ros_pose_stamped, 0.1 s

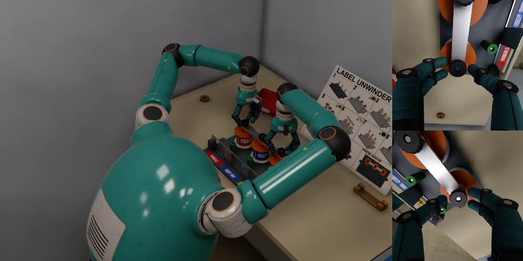R 458 13 976, 0 1 -100, 86 -51 0, 33, tips 0 -26 145, 12 24 147, -12 24 147. L 449 212 976, 0 1 -100, -100 -8 0, 33, tips 0 25 146, 12 -25 146, -12 -24 147. Base. Camera -437 -959 2104, 39 68 -63, 86 -51 -2
right_pose: {position: {x: 0.4577, y: 0.0129, z: 0.9763}, orientation: {x: -0.869, y: -0.495, z: -0.004, w: 0.003}}
right_gripper: {position: 0.0329}
right_thumb: {thumb_x: 0.0000, thumb_y: -0.0256, thumb_z: 0.1452}
right_index: {index_x: 0.0115, index_y: 0.0243, index_z: 0.1468}
right_middle: {middle_x: -0.0115, middle_y: 0.0244, middle_z: 0.1466}
left_pose: {position: {x: 0.4486, y: 0.2116, z: 0.9764}, orientation: {x: -0.736, y: 0.677, z: 0.005, w: 0.002}}
left_gripper: {position: 0.0326}
left_thumb: {thumb_x: 0.0000, thumb_y: 0.0254, thumb_z: 0.1456}
left_index: {index_x: 0.0115, index_y: -0.0246, index_z: 0.1465}
left_middle: {middle_x: -0.0115, middle_y: -0.0239, middle_z: 0.1466}
base: {forward: 0.0000, left: 0.0000, turn_left: 0.000}

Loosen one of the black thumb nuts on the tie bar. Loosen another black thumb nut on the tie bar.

right_pose: {position: {x: 0.4571, y: 0.0135, z: 0.9775}, orientation: {x: -0.965, y: -0.261, z: -0.005, w: 0.002}}
right_gripper: {position: 0.0244}
right_thumb: {thumb_x: 0.0000, thumb_y: -0.0224, thumb_z: 0.1452}
right_index: {index_x: 0.0115, index_y: 0.0184, index_z: 0.1469}
right_middle: {middle_x: -0.0115, middle_y: 0.0193, middle_z: 0.1466}
left_pose: {position: {x: 0.4490, y: 0.2114, z: 0.9768}, orientation: {x: -0.539, y: 0.842, z: 0.005, w: -0.002}}
left_gripper: {position: 0.0236}
left_thumb: {thumb_x: 0.0000, thumb_y: 0.0203, thumb_z: 0.1456}
left_index: {index_x: 0.0115, index_y: -0.0204, index_z: 0.1465}
left_middle: {middle_x: -0.0115, middle_y: -0.0189, middle_z: 0.1466}
base: {forward: 0.0001, left: 0.0001, turn_left: 0.000}
